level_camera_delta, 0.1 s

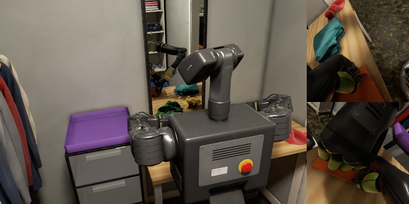R 232 763 1082, 0 100 0, -94 0 -35, 0, tips 13 43 125, 20 49 125, 5 47 125, -13 47 122, -28 49 110. L 247 742 987, -19 98 -9, -89 -21 -41, 0, tips 17 -49 120, 19 -60 126, 3 -52 124, -13 -50 122, -28 -53 109. Base. Camera 1580, -2 40 92, 100 6 0

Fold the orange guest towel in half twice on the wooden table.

R500503500500500500500t504521492i499488495m500495498r500501500l500501500 L505504502500500500500t503480488i500522491m501506497r500499500l500500500 B500500500
